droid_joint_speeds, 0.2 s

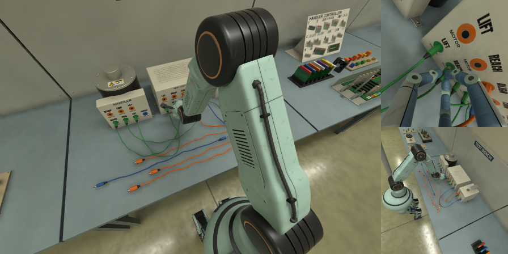R joints -6 32 122 10 -31 55, 576 46 63, 76 0 -65, 32 -87 38, 9, tips 0 -14 147, 8 4 145, -11 9 147. Torso joints 280. Base. Head -22 55. Camera 39 183 670, 53 -22 -82, -38 -93 0

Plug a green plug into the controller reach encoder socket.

[0.01, 0.02, -0.02, -0.01, 0.01, 0.00, 1.00, 0.000, 0.000, 0.000, 0.000, 0.000, 0.000, 0.000, 0.000, 0.000, 0.000, 0.000, 0.000, 0.00, 0.00, 0.00]
